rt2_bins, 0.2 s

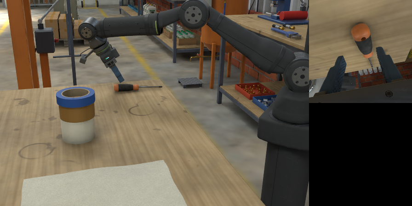R 204 -650 66, -33 34 -88, -71 -71 -1, 56. Camera 1372 233 515, -79 -49 -36, -52 85 0

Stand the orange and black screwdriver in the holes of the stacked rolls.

0 127 122 123 128 128 128 126
